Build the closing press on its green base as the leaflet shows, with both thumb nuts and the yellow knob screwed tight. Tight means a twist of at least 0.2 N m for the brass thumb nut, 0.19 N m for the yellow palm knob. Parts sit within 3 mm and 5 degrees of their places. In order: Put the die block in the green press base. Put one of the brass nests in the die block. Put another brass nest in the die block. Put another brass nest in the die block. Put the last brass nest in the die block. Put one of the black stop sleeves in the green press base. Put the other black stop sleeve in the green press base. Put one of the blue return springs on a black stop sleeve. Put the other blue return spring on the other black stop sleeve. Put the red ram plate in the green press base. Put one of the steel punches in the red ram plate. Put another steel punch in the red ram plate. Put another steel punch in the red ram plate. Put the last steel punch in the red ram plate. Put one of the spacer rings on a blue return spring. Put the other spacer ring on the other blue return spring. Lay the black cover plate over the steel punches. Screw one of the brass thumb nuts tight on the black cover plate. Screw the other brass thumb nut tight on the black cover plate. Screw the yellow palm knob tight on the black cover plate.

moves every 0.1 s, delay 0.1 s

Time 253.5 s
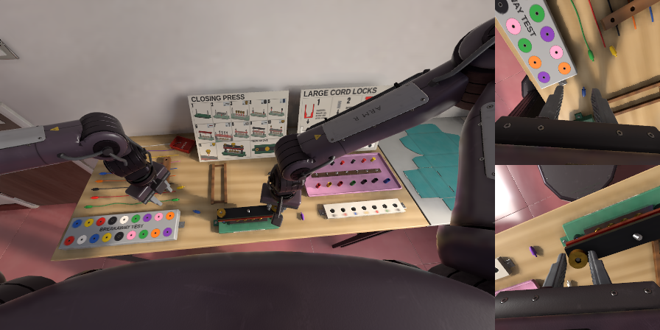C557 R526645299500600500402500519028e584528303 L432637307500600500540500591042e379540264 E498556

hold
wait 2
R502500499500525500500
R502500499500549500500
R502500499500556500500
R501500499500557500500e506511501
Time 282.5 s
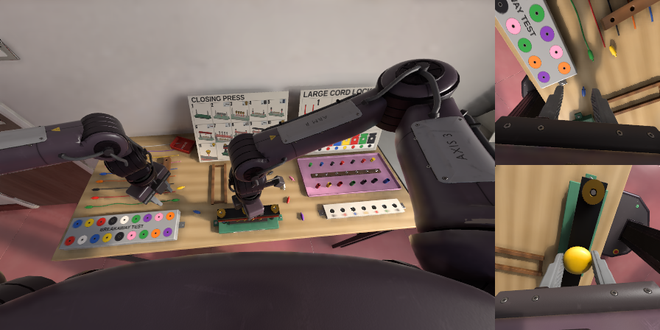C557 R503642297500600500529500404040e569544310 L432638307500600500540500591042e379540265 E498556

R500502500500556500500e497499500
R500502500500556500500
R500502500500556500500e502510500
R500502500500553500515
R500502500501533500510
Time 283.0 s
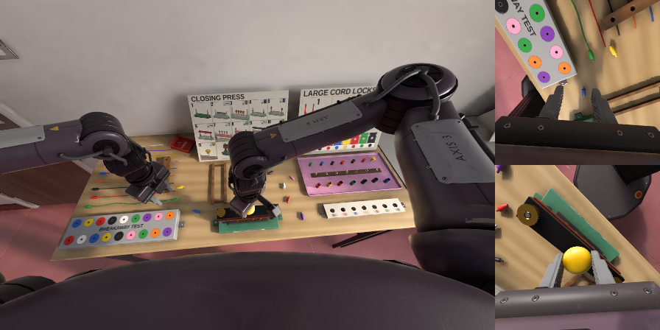C557 R503642297500600500431500427040e570546311 L432637307500600500540500591042e379540265 E498556

R500502500501512500500
hold
R501500499500496500500
R501499498500476500500
R501499498500455500500e495489500
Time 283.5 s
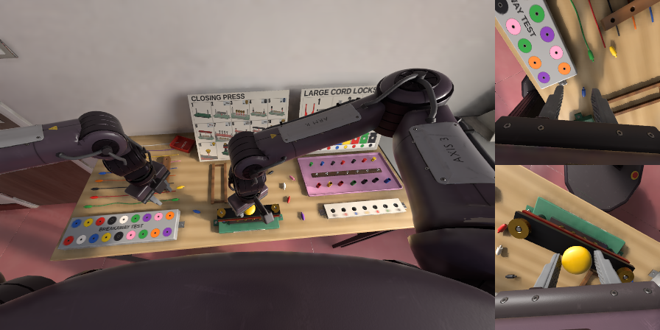C557 R503642297500600500420500440050e571548310 L433637307501600500540500591042e379540264 E498556

R501499498500445501500
R501499498500443500500e496485500
R501499498500443500500
R501499499500443500500e493485499
R502500498500443500500
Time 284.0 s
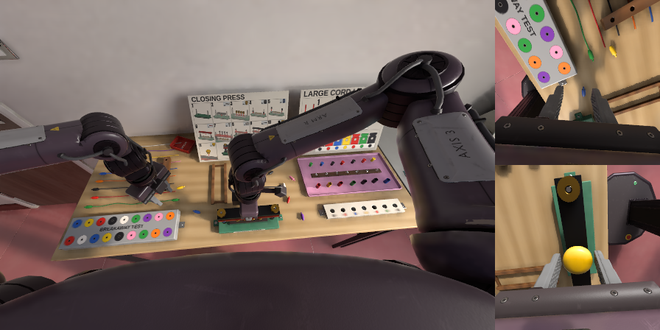C557 R503643297500600500516500401050e568542310 L433637307500600500540500591042e379540264 E498556

R502499498500443500500
R502499499500443500500e494485498
R502499499500443501500
R501499499500443501500e494485497
R501500499500443500500
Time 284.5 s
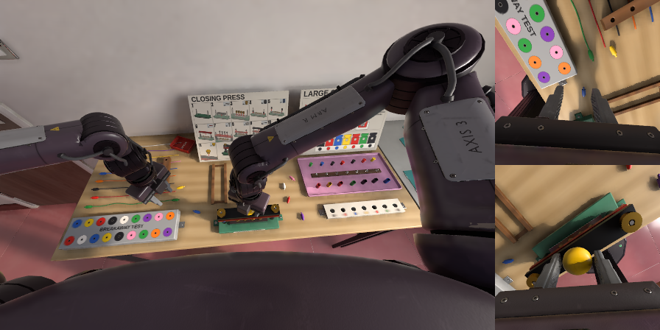C557 R504643297500600500595500468050e565534309 L433637307500600500540500591042e379540264 E498556

R501500499500443500500e490484496
R501499499500443500500
R502499499500443500500
R502499500500443501500e490484494
R501499500500443501500
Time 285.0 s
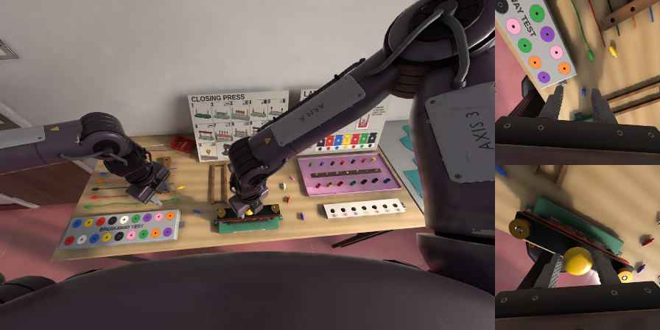C557 R504643297501600500572500569050e560525307 L433637307500600500540500591042e379540264 E498556

R500499500500443500500
R500499499500443500500
R501499499500443500500e487485492
R501500499500443500500
R501500499500443500500
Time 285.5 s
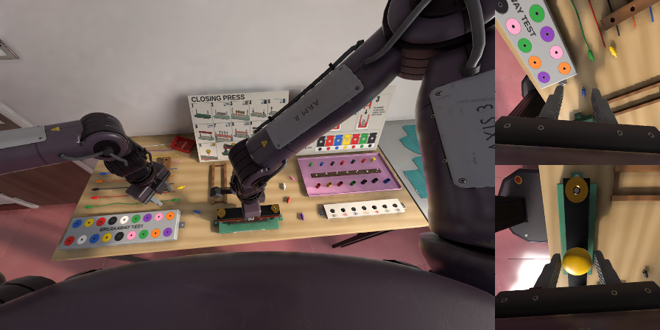C557 R504643297501600500473500596050e553517303 L433637307500600500540500591042e379540264 E498556

R501499499500443501500e486486490
R501499499500444500500e488489491
R501499499500443500500e494496496
R501499499499447500460
R501499500500467500460
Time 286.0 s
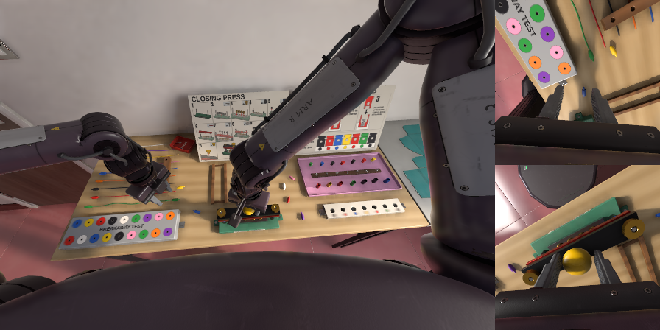C557 R504642297500600500402500522050e547511299 L433637307500600500540500591042e379540265 E498556

R500500499500489500460
hold
R501500499500500501460
R501500499500500500490
R501500499500500500490
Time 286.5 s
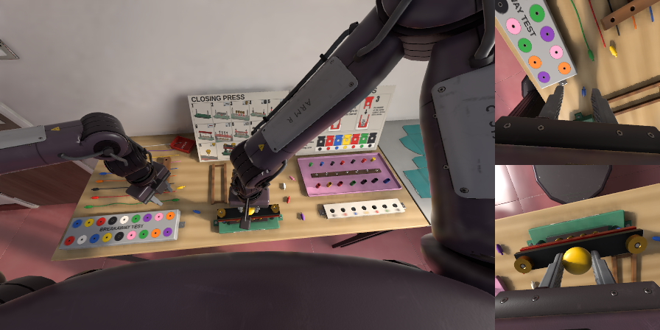C557 R504642297500600500400500503040e545509297 L433637307500600500540500591042e379540265 E498556

R501500499500500501490
hold
hold
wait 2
R500500499500523500500
R500500499500547500500
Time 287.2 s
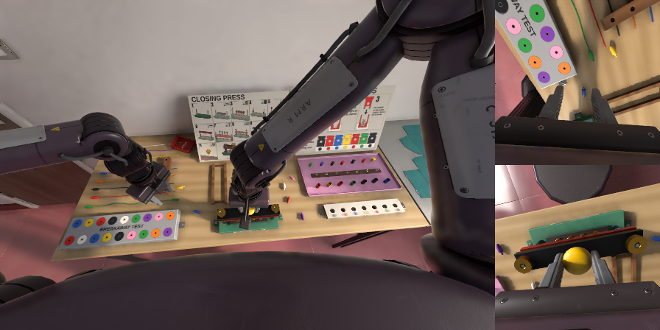C557 R504642297500600500400500507040e546509298 L433637307500600500540500591042e379540265 E498556

R500500499500555500500
R500500499500555500500
R500500499500555500500
R500500499501555500500e511513508
R500500499501556500500
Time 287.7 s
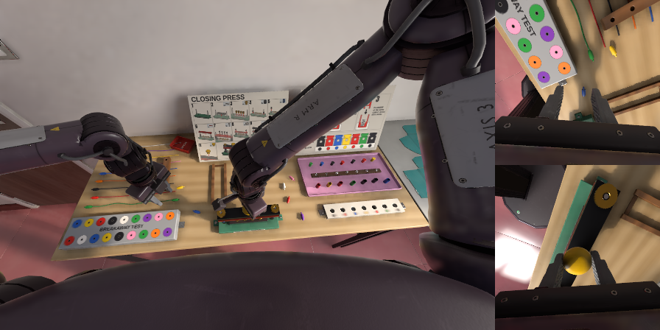C557 R504643297500600500455500589040e553517303 L432637307500600500540500591042e379540264 E498556

R500500499500555500500
R500500499500555500500
R500500499501555500500e509515506
R500500500501555500500
R500500500500555500500
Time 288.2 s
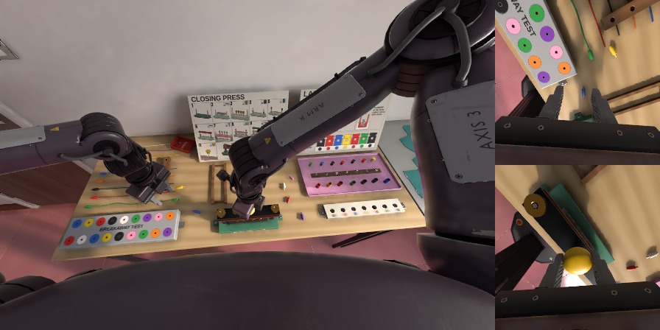C557 R504642297500600500554500584040e559525307 L432637307500600500540500591042e379540264 E498556

R500500500500556500500e507514504
R500500500501556500500
R500500500501555500500
R501500500500555500500
R501500500500555500500
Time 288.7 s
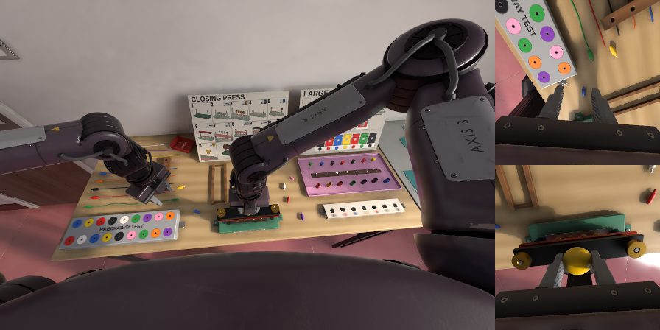C557 R504643297500600500600500495040e565533309 L432637307500600500540500591042e379540265 E498556

R501500500500555500500e506514502
R501500500500555500500
R501500500500556500500
R501500500500555500500e505513501
R501500500500555500500
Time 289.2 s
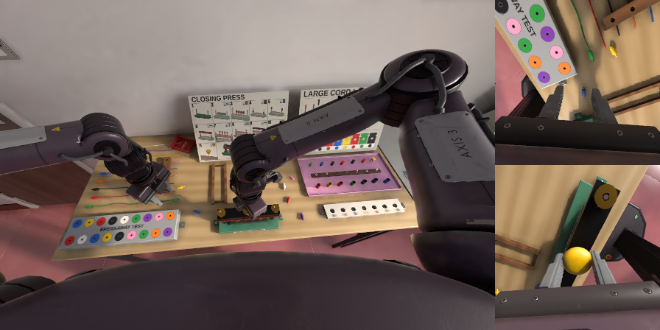C557 R504643297500600500545500411040e569541310 L433638307500600500540500591042e379540265 E498556

R501500499500555500500
R501500499500555500500e500503500
R501500499500555500500e497498500
R501500499500551500514
R501500499499532500510
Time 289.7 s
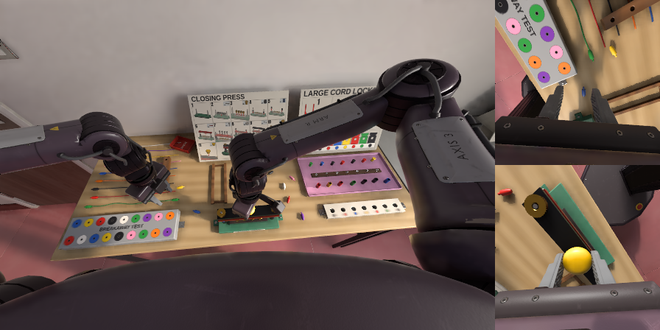C557 R504643297500600500447500415040e570545310 L433637307501600500540500591042e379540264 E498556

hold
R501500499500502500500
R501500498500496500500e498496500
R501499498500475500500e497491500
R501499499500454501500
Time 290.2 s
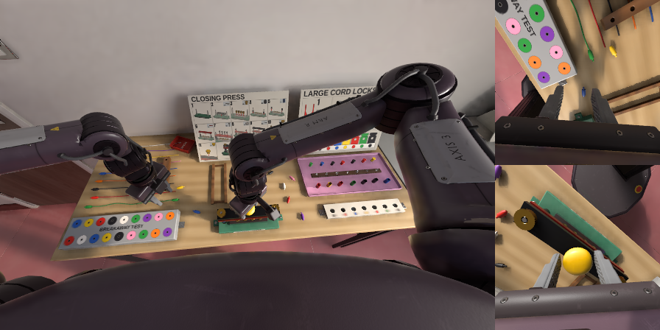C557 R504643297500600500437500422050e570546310 L432637307500600500540500591042e379540264 E498556

R501500499500445500500e497487500
R501499499500443500500
R501499499500443500500e494485499
R501499499500443500500
R501499499500443500500
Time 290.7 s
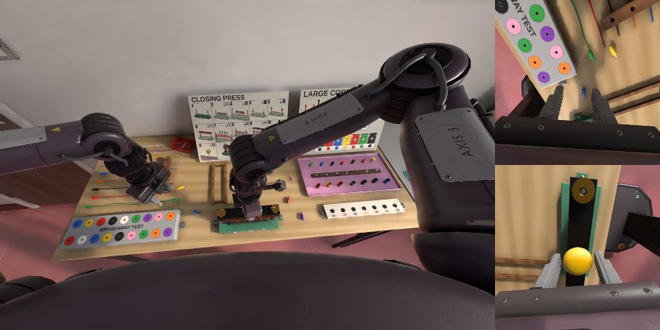C557 R504643297500600500535500406050e568539310 L433638307500600500540500591042e379540264 E498556

R501500499500443500500e493485498
R501500499500443501500
R501499499500443500500e493484497
R501499499500443500500
R501499499500443500500e491484496
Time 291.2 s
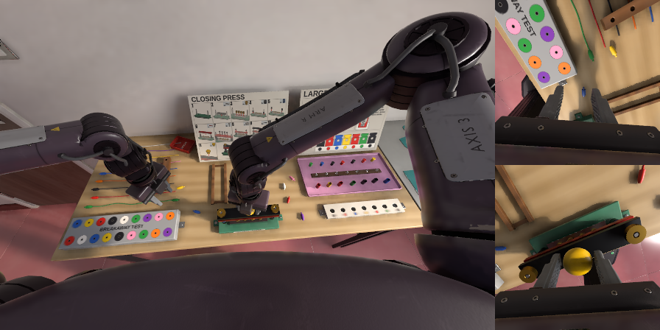C557 R504643297501600500599499488050e563531309 L433637307500600500540500591042e379540264 E498556

R501500499500443500500
R501499499500443501500e489484494
R501499499500443501500
R501499499500443500500
R501500499500443500500e487485493
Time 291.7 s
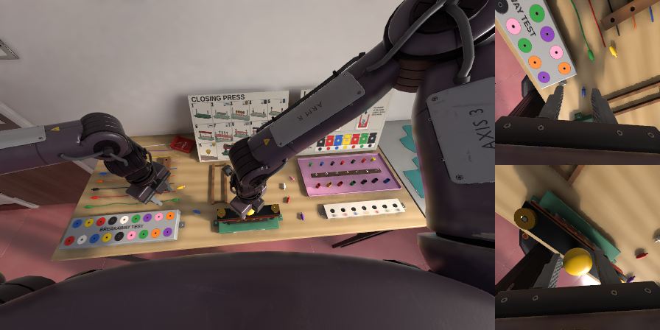C557 R504643297500600500557500582050e558522306 L433637307500600500540500591042e379540265 E498556

R501499500500444501500
R501499499500444500500
R501499499500443500500
R501500499500443500500e484486490
R501500499500443500500
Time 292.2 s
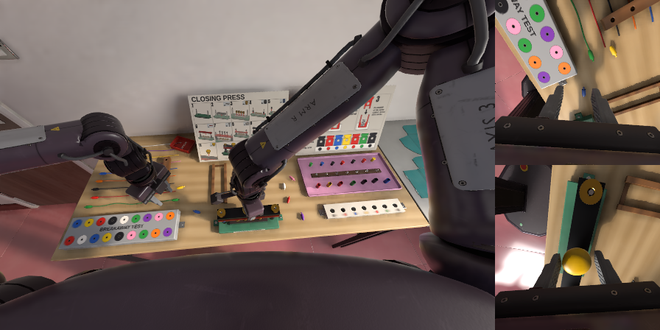C557 R504643297500600500454500589050e551514301 L433637307500600500540500591042e379540265 E498556

R501499499500443500500e494495496
R501499499500443501500
R502500499500443500500
R501500499500447500460
R500499499500467500460
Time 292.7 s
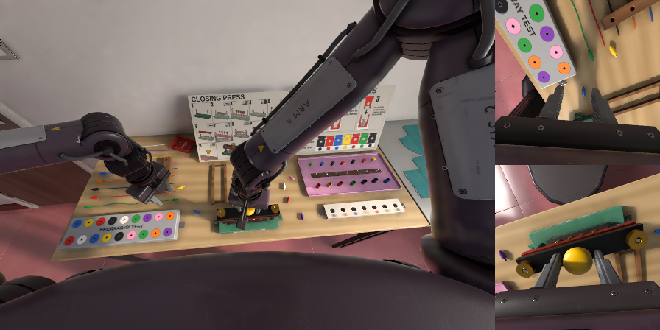C557 R504643297500600500400500502050e544509297 L433637307500600500540500591042e379540264 E498556

R501499499500489500460
hold
hold
R501499499500500500460
hold
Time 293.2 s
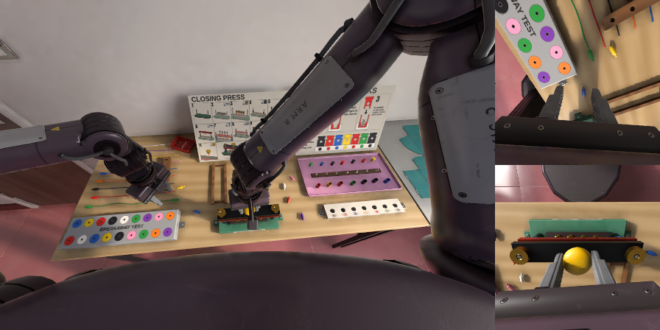C557 R504643297500600500401500483040e543508295 L433637307500600500540500591042e379540265 E498556

hold
R501499499500524500500
R501500499500548500500
R501500499500556500500
R500500499500556500500e514513511
R500500499500557500500
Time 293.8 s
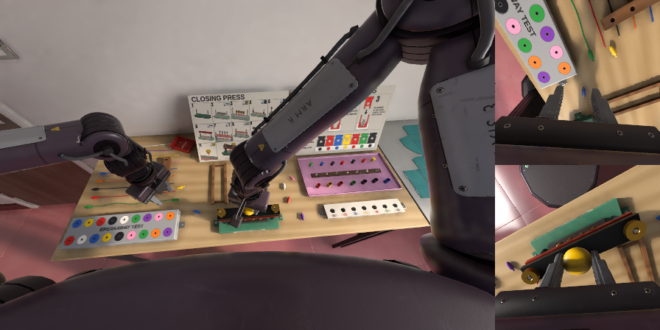C557 R504643297500600500408500538040e547511299 L433637307500600500540500591042e379540265 E498556

R500500499500557500500
R500500499500556500500
R500500499500556500500e512514508
R500500499500557500500
R500500499500557500500
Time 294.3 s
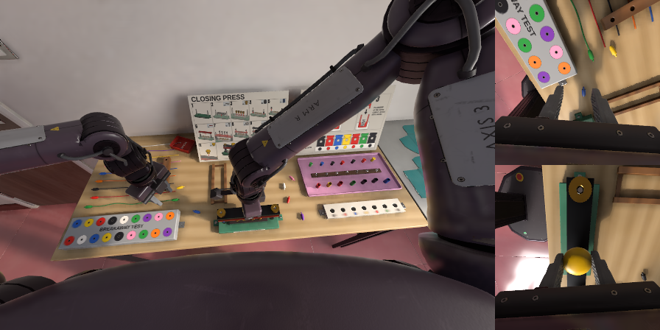C557 R504643297500600500490500599040e555519304 L432637307500600500540500591042e379540264 E498556

R500500499500557500500e511515507
R500500499500557500500
R500500500500557500500
R500500500500556500500e508514504
R501500500500557500500
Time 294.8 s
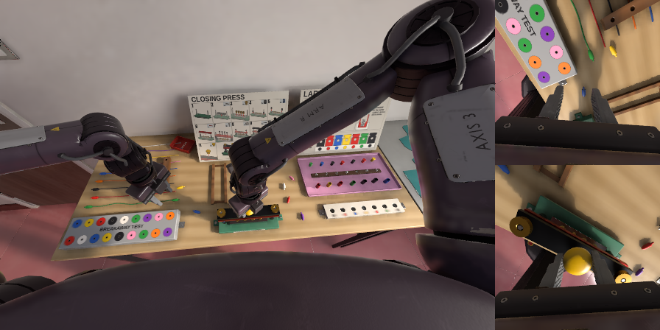C557 R504643297500600500583500556040e561528308 L432637307500600500540500591042e379540265 E498556

R501500500500557500500
R501500500500557500500
R501500500500557500500e507516503
R501500500500556500500
R501500500500557500500
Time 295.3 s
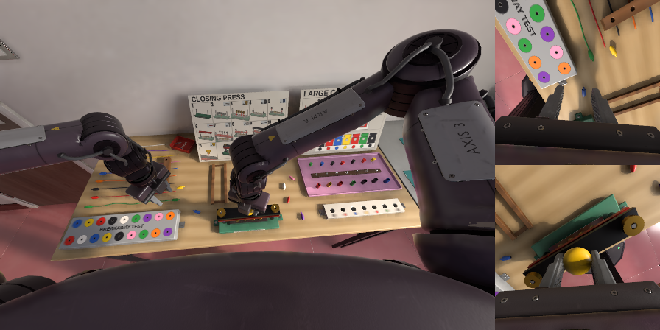C557 R504643297500600500588500453040e566536310 L433637307501600500540500591042e379540265 E498556

R501500500500557500500e505513501
R501500499500556500500
R501500499500556500500
R501500499500557500500e505512501
R501500499500557500500e500506500
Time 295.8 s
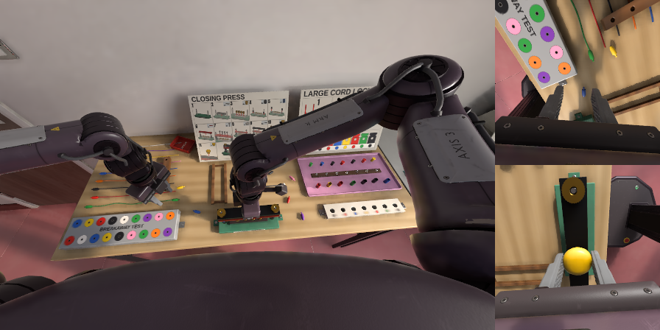C557 R504643297500600500501500400040e570544310 L433637307501600500540500591042e379540265 E498556

R501500499500553500514e499499500
R501500499500533500510
hold
hold
R501499499500496500500
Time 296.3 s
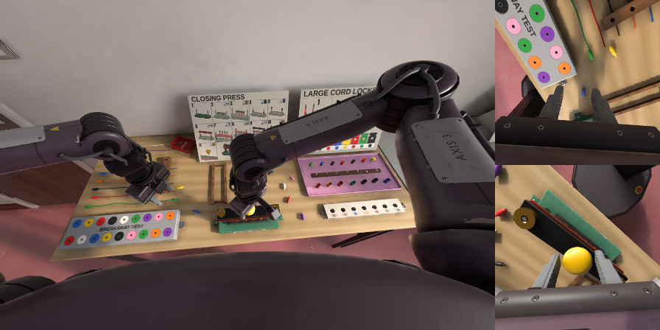C557 R504643297500600500434500425054e570545310 L433637307501600500540500591042e379540264 E498556

R501499498500476500500
R501499498500455500500e496487500
R501500499500445500500
R501500500500443500500
R501499499500443500500e493485498
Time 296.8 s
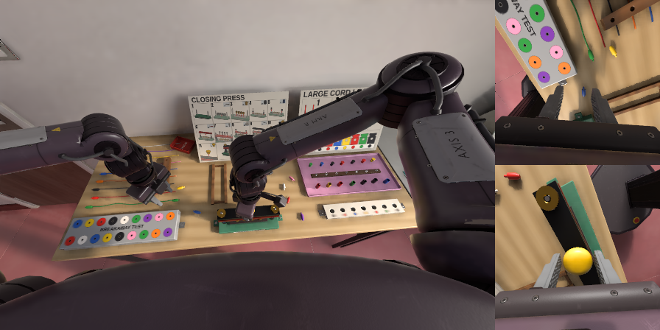C557 R504644297500600500485500401050e568542310 L433638307500600500540500591042e379540265 E498556

R501499499500443500500
R501499499500443500500
R500499499500443501500e492484497
R501499499500443501500
R501499499500443500500
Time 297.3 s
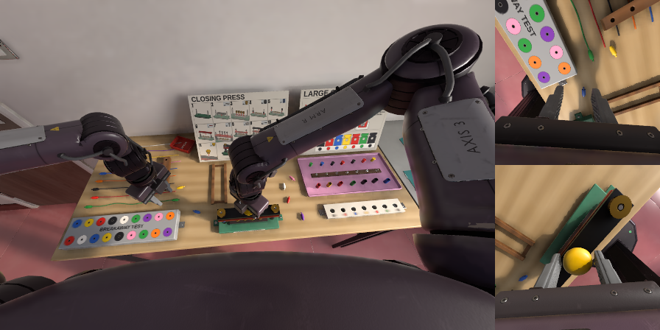C557 R504643297500600500581500441050e564533309 L433637307501600500540500591042e379540264 E498556

R501500499500443500500e490485496
R501500499500443500500
R501499499500443500500
R501499499500443500500e489484494
R502499499500443501500
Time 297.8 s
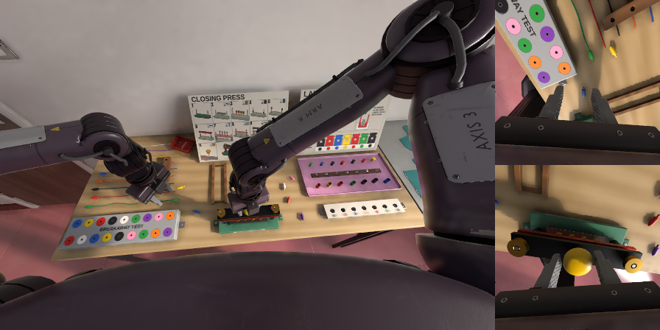C557 R504643297501600500594500534050e559525307 L433637307500600500540500591042e379540264 E498556

R501499499500443501500
R501499499500443500500e485484492
R501500499500443500500
R501500499500443500500
R501499499500443500500
